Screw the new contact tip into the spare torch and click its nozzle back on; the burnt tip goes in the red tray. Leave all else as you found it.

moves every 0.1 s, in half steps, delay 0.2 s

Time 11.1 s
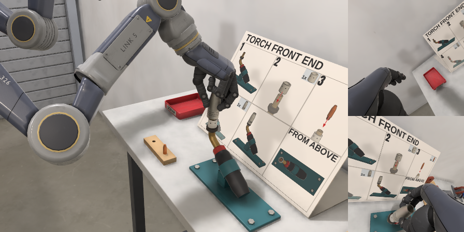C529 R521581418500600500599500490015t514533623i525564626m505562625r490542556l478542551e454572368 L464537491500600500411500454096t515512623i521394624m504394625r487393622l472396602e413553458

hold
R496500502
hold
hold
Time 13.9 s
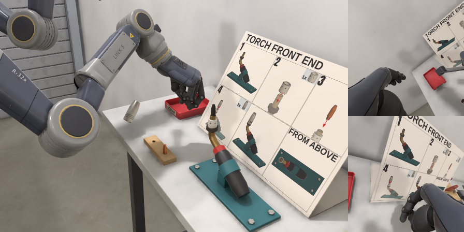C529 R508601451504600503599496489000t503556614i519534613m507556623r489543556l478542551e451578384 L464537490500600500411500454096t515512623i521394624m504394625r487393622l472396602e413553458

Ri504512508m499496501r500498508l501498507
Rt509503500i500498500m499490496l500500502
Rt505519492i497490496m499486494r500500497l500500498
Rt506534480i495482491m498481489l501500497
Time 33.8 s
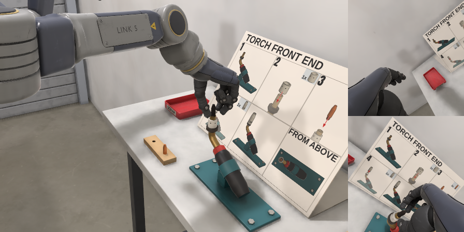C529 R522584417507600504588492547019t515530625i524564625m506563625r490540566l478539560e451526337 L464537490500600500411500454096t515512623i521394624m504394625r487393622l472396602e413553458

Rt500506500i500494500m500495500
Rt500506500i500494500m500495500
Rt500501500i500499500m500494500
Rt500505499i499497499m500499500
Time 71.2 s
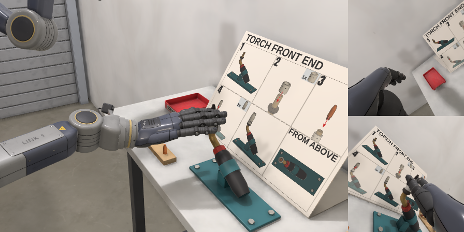C529 R509606412565574515573433512029t556604574i519642597m504653602r483645598l460623585e408586340 L464537490500600501411500454096t515512623i521394624m504394625r487393622l472396602e414553458

Ri520499501
Ri522500499
Ri523499500m501499501
R490498528i524499500m501500500
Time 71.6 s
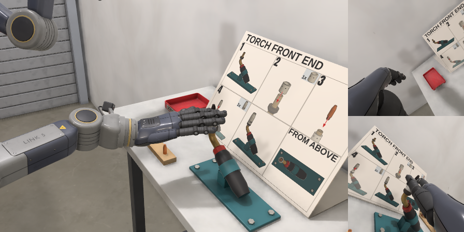C529 R509606413566574515573433510030t556604574i518643597m504654601r483645598l460623585e408588341 L464537490500600501411500454096t515512623i521394624m504394625r487393622l472396602e414553458

R494498528i525498501
R498498530i526498500
R500498530i528498499
R502500530i529499498
R504502530i530499497
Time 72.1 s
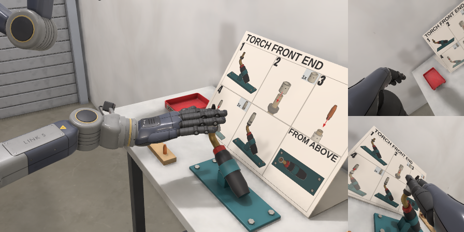C529 R509606414566574515573432510030t556604574i518642597m504654601r483645598l460623585e408588342 L464537490500600501411500454096t515512623i521394624m504394625r487393622l472396602e414553458

R504502532i531499497
R504502532i532499497
R504502532i532499497
R504504532
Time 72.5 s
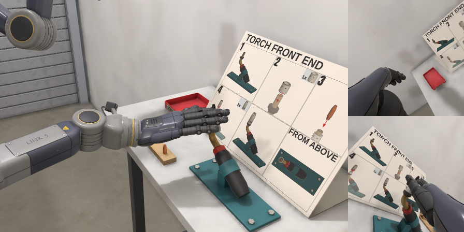C529 R511606414567572516572431509030t556604574i517642598m504655601r483645598l460623585e408589343 L463537490500600501411500454096t515512623i521394624m504394625r487393622l472396602e414553458

Ri533500495
Ri534501495
hold
Ri534502494
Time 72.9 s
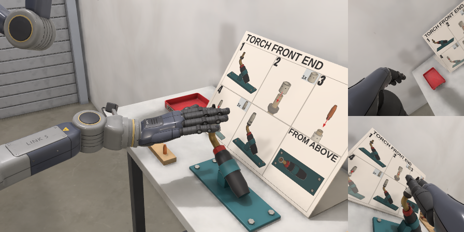C529 R511606414568571516571430509029t556604574i516641599m503654601r483645598l460623585e407590345 L463537489500600501411500454096t515512623i521394624m504394625r487393622l472396602e414553458

R506506530i534500496
R508508532
R510510532
R504510534i534498497
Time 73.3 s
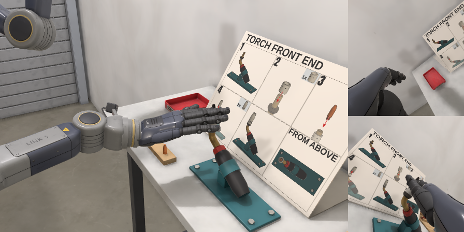C529 R511606415569571516570429509030t556604574i515643597m503655601r483645598l460623585e407590345 L463537489500600501411500454096t515512623i521394624m504394625r487393622l472396602e414553458

Ri534497498
R494506534i534497499
Ri534496500
hold
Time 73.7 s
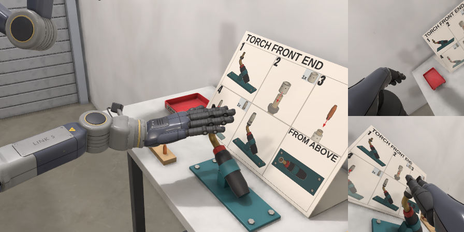C529 R514606414568572517571430508032t556604574i516647592m503655601r483645598l460623585e409590345 L464537490500600501411500454096t515512623i521394624m504394625r487393622l472396602e414553458

R494506532
R490506520i534495501e528474474
R488504506i533494501e522468464
R486502496i531494501m501501499
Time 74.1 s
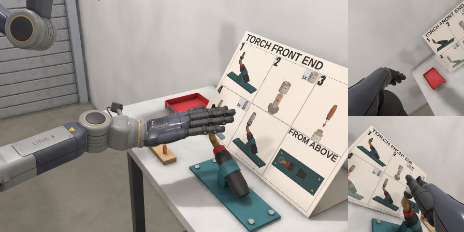C529 R514606414568572517572431509032t556604574i517647592m503655601r483645598l460623585e409590345 L463537490500600501411500454096t515512623i521394624m504394625r487393622l472396602e414553458

R484502492i526493501
R478502494i519493501
R474500494i518493500
R472498500i510497498e496482478
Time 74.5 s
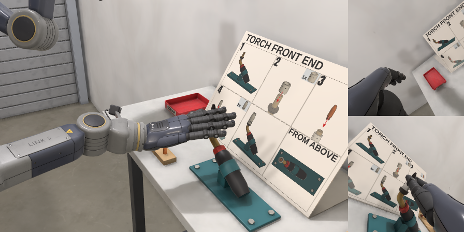C529 R514606410566574516573433511031t556604574i535645594m505655600r483645598l460623585e409586340 L464538491500600500411500454096t515512623i521394624m504394625r487393622l472396602e414553458

R474496508i507499496e504482482
R480496520i505503494e512486490
R484496530i505504494e520492498
R486494540i505501498e520502506
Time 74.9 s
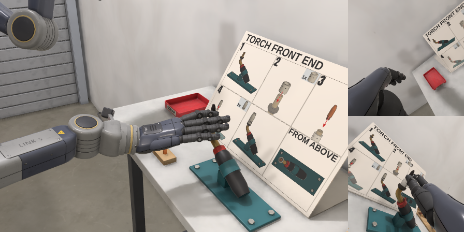C529 R510607407565575515574434513029t556604574i539641596m505655600r483645598l460623585e407583336 L464537490500600500411500454096t515512623i521394624m504394625r487393622l472396602e414553458

R486492546i507500499e520508514
R486492550i510500499
R486494554i512501499
R486494554i516503496
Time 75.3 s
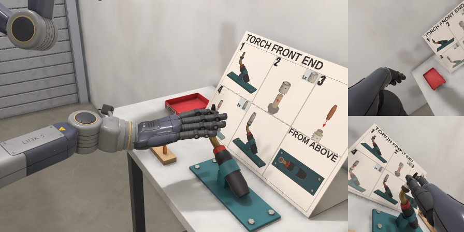C529 R509607411565575514574434511030t556604574i525642596m505655600r483645598l460623585e410584337 L464537490500600501411500454096t515512623i521394624m504394625r487393622l472396602e414553458

R484494554i518503497
R486494546i522501499m501499501
Ri526501499
Ri530501498m503499501
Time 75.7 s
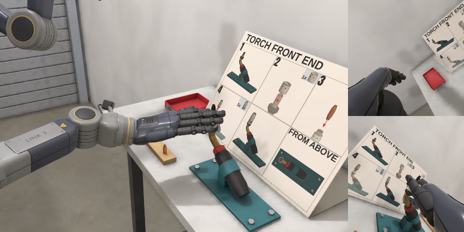C529 R508607415565574514574433508030t556604574i512642596m500655600r483645598l460623585e411587341 L464537489500600501411500454096t515512623i521394624m504394625r487393622l472396602e414553458

Ri532502497m503501499
Ri534501497m503500500
R492500536i537501497m506500500
R498502536
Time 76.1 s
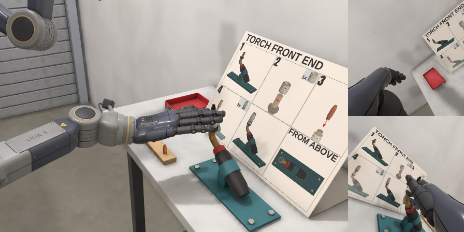C529 R508607416566574515574433508029t556604574i510641597m498654601r483645598l460623585e410588342 L464537490500600501411500454096t515512623i521394624m504394625r487393622l472396602e414553458

R502504536m507499501
R506504536
R508508538i538501497
R508508538
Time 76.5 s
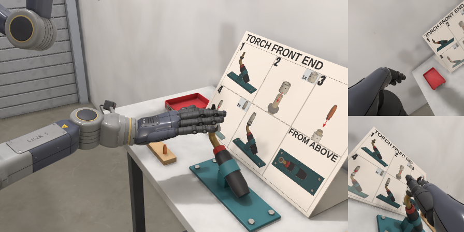C529 R509607416567572515572431507029t556604574i510642596m498654601r483645598l460623585e410588343 L463537489500600501411500454096t515512623i521394624m504394625r487393622l472396602e414553458

R502508538
Rm506499502
hold
hold
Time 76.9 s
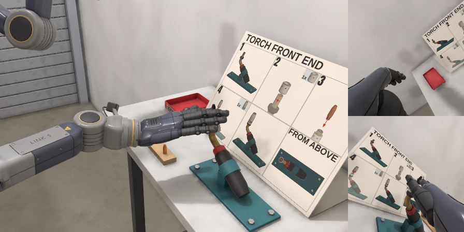C529 R511607416568571516571430506030t556604574i510643594m498655599r483645598l460623585e410590345 L463537489500600501411500454096t515512623i521394624m504394625r487393622l472396602e414553458

Ri537499500
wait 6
Ri537498501
hold
hold
R496508546
R496510556
R494512562
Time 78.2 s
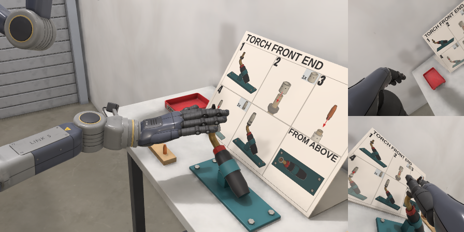C529 R511607417569571516571430506031t556604574i510643595m498655599r483645598l460623585e410590345 L463537489500600501411500454096t515512623i521394624m504394625r487393622l472396602e414553458

R496512566
R500514568
R504516568
R510516566i538496503
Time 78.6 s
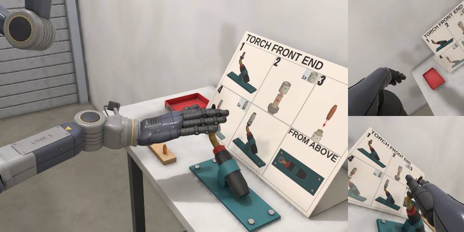C529 R511607418570570516571429502031t556604574i509644594m497655599r483645598l460623585e410592348 L463537488500600501411501454096t515512623i521394624m504394625r487393622l472396602e414553458

R516514564m507498503
R508504512498500500500i538494507 B500500500
R506500510496500500500i537490513m506500501
Ri530490510
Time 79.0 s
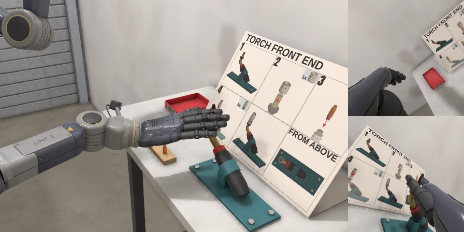C529 R511610419568571519572431497034t556604574i509651583m498654601r483645598l460623585e409594352 L462536488500600501411501454096t515512623i521394624m504394625r487393622l472396602e414553458

Ri526490509
Ri530489509
R496506522i529488510
R498508520i525486513
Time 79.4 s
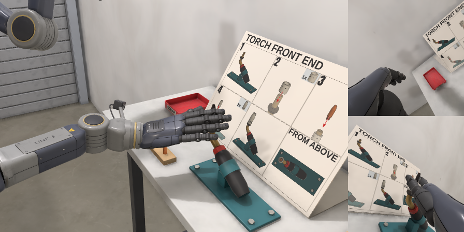C529 R513609418572567520569429489033t556604574i520649590m504654602r483645598l460623585e405595353 L464537490500600500411500454096t515512623i521394624m504394625r487393622l472396602e414553458

R500510514i525486512
R502506506
R502502500i521487510e522478468
R500488504i518488508e530474466
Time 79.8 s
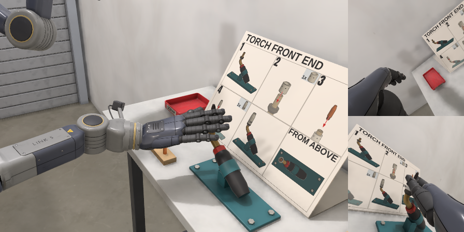C529 R513608416571568519570429491032t556604574i527646593m504654602r483645598l460623585e406594351 L464537489500600501411500454096t515512623i521394624m504394625r487393622l472396602e414553458

R496472512486490508500i514489507e538470466
R492458514482488514500
R488446510478484520500i510498498
R488436512476482522500i509502495
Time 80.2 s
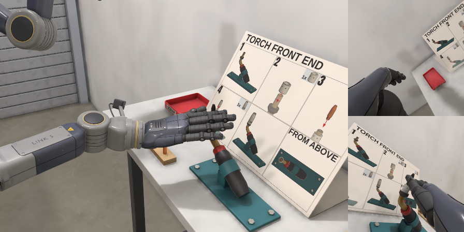C529 R514606413569569519571430493027t556604574i537636604m504654602r483645598l460623585e409591346 L464537490500600500411500454096t515512623i521394624m504394625r487393622l472396602e414554458

R490432516476480520500i509509488
R496434516476482520500i506508489e592400461
R508440502478488520500i492509493e584396471
R512448500484488518500i487507495e566406484
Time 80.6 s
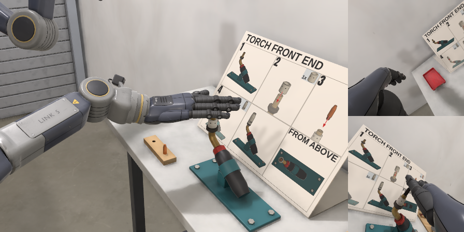C529 R513596413557581515581441507023t556604574i541630609m504654602r483645598l460623585e423577336 L464537490500600500411500454096t515512623i521394624m504394625r487393622l472396602e414553458

R514456500486490516500i488506496e552422492
R512464502490494512500i492504497e542436500
R508470504492494510500i494502498e530450502
R502480504494496506500e518470502
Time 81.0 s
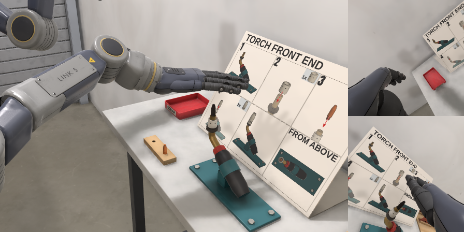C529 R515583414542590507587457524029t556604574i533641599m504654602r483645598l460623585e438557332 L464537490500600500411500454096t515512623i521394624m504394625r487393622l472396602e414554457

R498490502i498500499
hold
hold
hold
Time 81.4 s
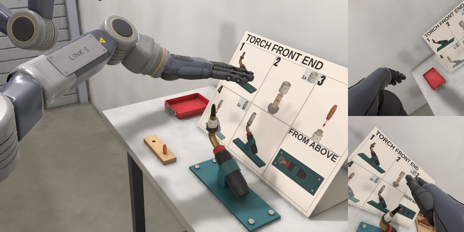C529 R516579414538592504588463528030t556604574i527643597m504654602r483645598l460623585e443549332 L464537490500600500411500454096t515512623i521394624m504394625r487393622l472396602e414554457

hold
Ri499498503m500495505r500498502l502498503
Ri497498503m500494506r502494506l504499502
Rm499494506r502494506l504499502
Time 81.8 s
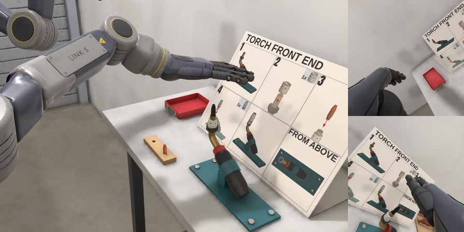C529 R517579414538592504588462528030t556604574i527643596m504654602r483645598l460623585e442549332 L464537490500600500411500454096t515512623i521394624m504394625r487393622l472396602e414553457

Ri498494506m499494506r501494506l500497504
Ri501494506m498493506r498494506l496495505
Ri504494506m497493506r495493506l496495505
Ri505494505m498493505r495493505l497494505
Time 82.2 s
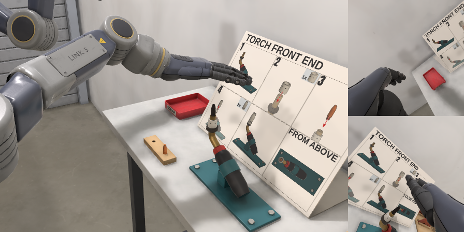C529 R517579414538592504588462528024t556604574i524639602m503646610r484638605l463620589e442549332 L464537490500600500411500454096t515512623i521394624m504394625r487393622l472396602e414553457

Ri505493505m500493505r495493505l497494505
Ri504493505m502493505r498493505l497494504
Ri502493505m502493505r499493505l497494504
Ri500493504m501493504r501493504l497494504
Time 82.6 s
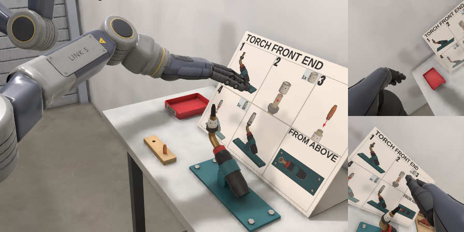C529 R517579414538592504588462528015t556604574i530630609m502636617r478629612l458613596e442549332 L464537490500600500411500454096t515512623i521394624m504394625r487393622l472396602e414553457

Ri499493504m500492504r501493504l497493504
Ri499493504m500492504r501493504l497493504
R498496502500498504500i499493504m500492504r501493504l498493503
R500494502498496508500i499493503m500492503r501492503l498493503
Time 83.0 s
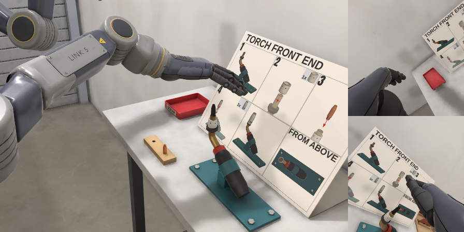C529 R517579414538592504588462528006t556604574i531622614m503627623r479620618l454604601e442549332 L464537490500600500411500454096t515512623i521394624m504394625r487393622l472396602e414553457

R502490504496494512500i499493503m500492503r501492503l499493503
R502490504496492516500i499493503m500492503r501492503l501494503
R502490506496490520500i499493503m500492503r501492503l502494503
R504488506496488522500i499493502m500492502r501492502l502494502
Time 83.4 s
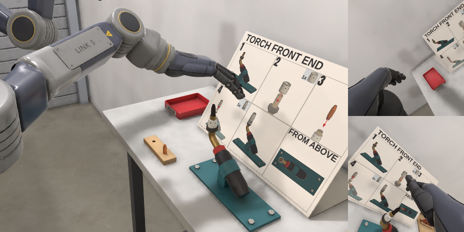C529 R517578414531595504590470532000t556604574i529613618m503617627r480610622l452596605e444546332 L464537490500600500411500454096t515512623i521394624m504394625r487393622l472396602e414554457

R506486506496488524500i499493502m500492502r501492502l502494502
R506486506496488524500i499493502m500492502r501492502l502494502e522462516
R504488506496490520500i499493502m500492502r501492501l502494502
R502490506496492518500i499492501m500492501r501492501l502494502
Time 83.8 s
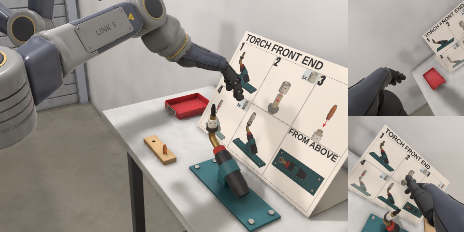C529 R518576415513599502591487540000t556604574i528604622m503607630r481600625l455588608e448538334 L464537490500600500411500454096t515512623i521394624m504394625r487393622l472396602e414554457

R500490504498494514500i499492501m500492501r501492501l502494501
R500492502500494508500i499492501m500492501r501492501l502495501
Ri499492501m500492500r501492500l501495500
Ri499492500m500492500r501492500l501495500
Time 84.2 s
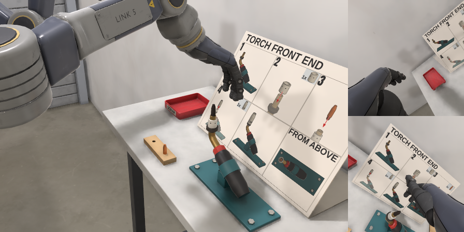C529 R519575416501600500589499546000t556604575i527594623m503597632r483590627l457580610e452533338 L464537490500600500411500454096t515512623i521394624m504394625r487393622l472396602e414554457

R498496500500500500500i499492500m500492500r501492500l500495500
Ri499493500m501492500r501492500l500495500
R496498502i499493500m501492499r501492499l500495500
Ri499493499m500492499r501492499l500495499
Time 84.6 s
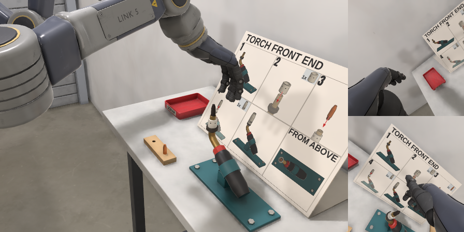C529 R519574416500600501588500547000t556604575i526584624m503587632r484580627l457574610e452533338 L464537490500600500411500454096t515512623i521394624m504394625r487393622l472396602e414554457

Ri499493499m500492499r501492499l500495499
Ri499493499m500492499r501492499l500495499
Ri499493499m500492498r501492498l500495499
Ri499493499m500492498r501492498l500495499
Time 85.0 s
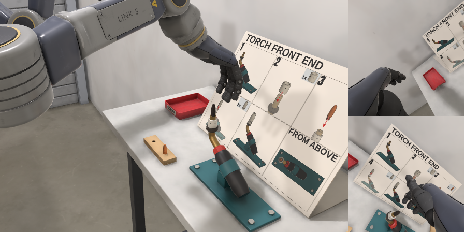C529 R519574416500600501588500547000t556604575i524576623m504577631r485570626l457568609e452533338 L464537490500600500411500454096t515512623i521394624m504394625r487393622l472396602e414554457

Ri499493498m500492498r501493498l501495499
Ri499493498m500492498r501493498l503495499
Ri499493498m500492497r501493497l504495499
Ri499493498m501493497r501493497l504495499
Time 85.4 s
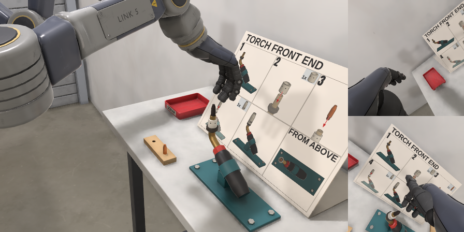C529 R519574416500600501588500547000t556604574i523567621m504567628r487560623l458561608e452533338 L464537490500600500411500454096t515512623i521394624m504394625r487393622l472396602e414554457

Ri499493497m501493497r501493497l504495499
Ri499493497m500493497r501493497l504495498
Ri500494497m500493497r501493497l504495498
Ri500494497m500493496r501493496l504495498
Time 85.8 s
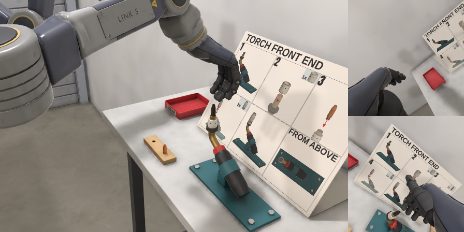C529 R519574416500600501588500547000t556604574i522558618m505557625r488551620l464555607e452533338 L464537490500600500411500454096t515512623i521394624m504394625r487393622l472396602e414554457

Ri499494497m500493496r501494496l503495498
Ri499494497m500493496r501494496l503495498
Ri499494496m500494496r501494496l503495497
Ri500494496m501494496r501494496l502495497
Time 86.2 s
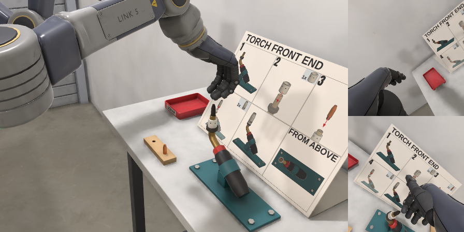C529 R519574416500600501588500547000t556604574i521550614m504548620r489543615l469549604e452533338 L464537490500600500411500454096t515512623i521394624m504394625r487393622l472396602e414554457

Ri499494496m501494495r501494495l502495497
Ri499495496m500494495r501494495l502495497
Ri499495496m499494495r501495495l502495497
Ri500495496m500495495r500495495l502495497
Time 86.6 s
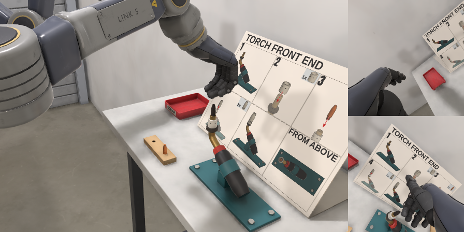C529 R519574416500600501588500547000t556604574i520543610m505541614r490535609l472543600e452533338 L464537490500600500411500454096t515512623i521394624m504394625r487393622l472396602e414554457

Ri499495495m500495495r500495495l502495496
Ri500495495m500495495r500495495l502496496
Ri499495495m501496495r501497496l502496496
Ri500496495r501498497l501496496
